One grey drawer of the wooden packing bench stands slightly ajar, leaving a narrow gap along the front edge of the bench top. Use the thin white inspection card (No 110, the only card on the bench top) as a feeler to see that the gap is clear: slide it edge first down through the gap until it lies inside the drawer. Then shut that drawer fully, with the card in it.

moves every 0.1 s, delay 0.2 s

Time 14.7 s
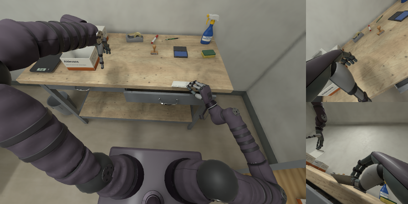C557 R559643377442533575491406534000t515535640i524548641m506548641r491532570l477532563e623658242 L432611402500600500493500400114t515524637i521391641m504391641r487390636l472389618e425531288

R540487488480494511500i496484491r500500496l500501497
R539496485480494511500i497482491m500484491r500501496l500501497
R538504483480494510500t504531485i498481490l500501497
R536512484480494510500i496482491r500501497l500501497
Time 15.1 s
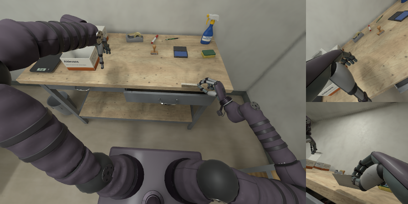C557 R572637373433541562499416554000t515538639i522548640m504546639r491532565l477533559e632635238 L432611402500600500493500400114t515524637i521391641m504391641r487390636l472389618e425531288

R535518485480494510500r500501497l500501497
R530523492483495509500
R524526499487496506500i498481490r500501497l500501497
R514521503491498504500
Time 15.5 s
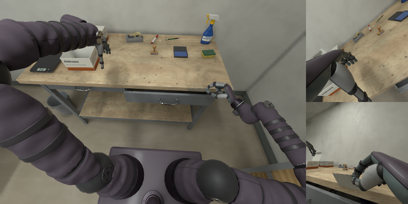C557 R583642367424545547504431572000t515538639i520548640m506545639r491534561l477534555e635620235 L432611403500600500493500400114t515524637i521391641m504391641r487390636l472389618e425531288

R507513503
Rt502534484i492489494r499502499l500501499
hold
Ri493488493
